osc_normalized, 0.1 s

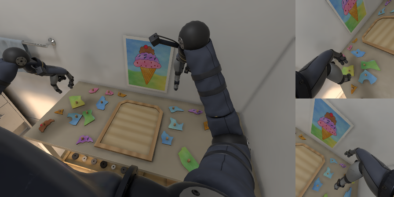R 549 -179 330, 0 0 -100, 100 0 0, 96, tips 15 -12 123, 24 105 124, 6 106 125, -10 40 66, -21 38 60. L 502 337 195, -1 0 -100, -94 34 1, 37, tips 15 -20 124, 24 -71 125, 6 -73 125, -10 -40 66, -21 -39 60. Base. Camera 62 -170 656, 71 16 -68, 25 -97 4

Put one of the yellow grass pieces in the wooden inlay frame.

[0.000, 0.000, 0.000, 0.000, 0.000, 0.000, -1.00, 0.000, 0.000, 0.000, 0.000, 0.000, 0.000, 0.000, 0.000, 0.000, 0.000, 0.000, 0.000, 0.000, 0.000, 0.000, 0.061, 0.038, -0.105, 0.008, -0.008, -0.086, 0.36, 0.000, 0.025, 0.000, 0.000, 0.000, 0.000, 0.000, 0.024, 0.000, 0.000, 0.000, 0.000, 0.000, 0.000, 0.000, 0.000, 0.000, 0.000]
